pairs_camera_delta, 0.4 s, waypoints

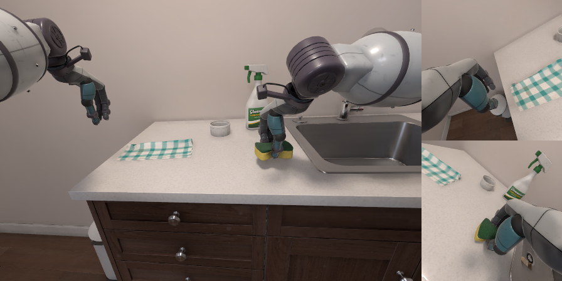R 175 24 560, 6 92 39, -10 -38 92, 30, tips 22 35 151, 30 84 153, 6 88 153. L -370 -79 649, 7 92 39, 4 39 -92, 27, tips 21 -34 153, 30 -82 155, 6 -81 154. Camera 1210, -7 -92 -38

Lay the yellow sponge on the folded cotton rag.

R: position x=-6 y=-12 z=-4 rotation rx=+0.0 ry=+0.0 rz=+0.0 grip=-6 thumb thumb_x=+0 thumb_y=-3 thumb_z=+1 index index_x=+0 index_y=-1 index_z=+1 middle middle_x=+0 middle_y=-3 middle_z=+0 | L: position x=+0 y=+0 z=+0 rotation rx=+0.2 ry=+0.3 rz=+0.6 grip=-1 thumb thumb_x=+0 thumb_y=+0 thumb_z=+0 index index_x=+0 index_y=+0 index_z=+0 middle middle_x=+0 middle_y=+0 middle_z=+0
